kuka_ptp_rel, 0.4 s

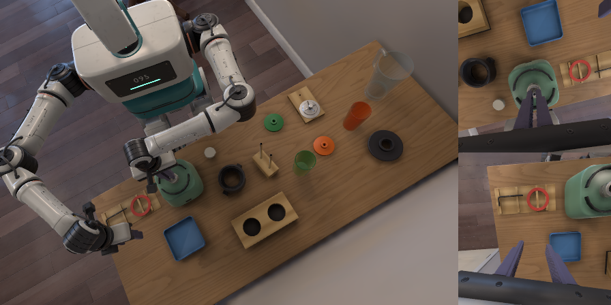R joints 105 30 -101 68 -77 91 -142, 571 -212 167, 0 0 -100, 2 100 0, 52. L joints 99 6 -88 89 -81 93 -92, 408 -42 157, 0 0 -100, 8 -100 0, 8. Torso joints 284. Base. Camera 712 188 1067, -33 -1 -95, 30 95 -11

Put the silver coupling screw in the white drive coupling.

L: PTP_REL {A1 -0.81, A2 0.23, A3 -0.67, A4 0.36, A5 -0.79, A6 -0.77, A7 -0.02}
L: GRIP(5.2)
